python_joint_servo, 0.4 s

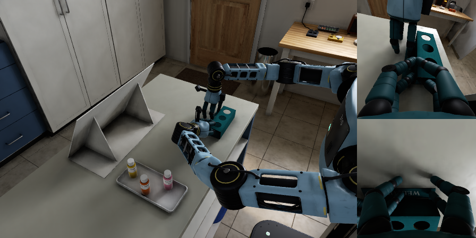R joints 63 35 -63 75 -114 95 -53, 555 -224 16, 0 0 -100, -5 -100 0, 54, tips 19 -35 131, 19 35 131, -19 35 131, -19 -35 131. L joints 69 12 -88 55 140 -53 15, 525 -110 42, -14 -88 -46, -98 6 18, 0, tips 19 3 131, 19 -6 131, -19 -8 130, -19 5 129. Torso joints 682. Base. Camera 269 655 757, 36 -67 -65, -89 -46 -1
right.servo_j([1.102, 0.611, -1.093, 1.309, -1.982, 1.650, -0.926])
right.gripper.move(0.054)
right.move_thumb(0.019, -0.035, 0.131)
right.move_index(0.019, 0.035, 0.131)
right.move_middle(-0.019, 0.035, 0.131)
right.move_ring(-0.019, -0.035, 0.131)
left.servo_j([1.201, 0.215, -1.528, 0.957, 2.438, -0.922, 0.265])
left.gripper.move(0.000)
left.move_thumb(0.019, 0.003, 0.131)
left.move_index(0.019, -0.006, 0.131)
left.move_middle(-0.019, -0.008, 0.130)
left.move_ring(-0.019, 0.005, 0.129)
torso.move(0.682)
base.move(0.000, 0.000, 0.000)

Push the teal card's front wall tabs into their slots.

right.servo_j([1.085, 0.613, -1.100, 1.302, -1.992, 1.623, -0.932])
right.move_middle(-0.019, 0.035, 0.133)
right.move_ring(-0.019, -0.034, 0.132)
left.servo_j([1.198, 0.198, -1.525, 0.921, 2.439, -0.939, 0.255])
left.move_thumb(0.019, -0.020, 0.115)
left.move_index(0.019, 0.028, 0.105)
left.move_middle(-0.019, 0.026, 0.106)
left.move_ring(-0.019, -0.026, 0.107)
torso.move(0.681)
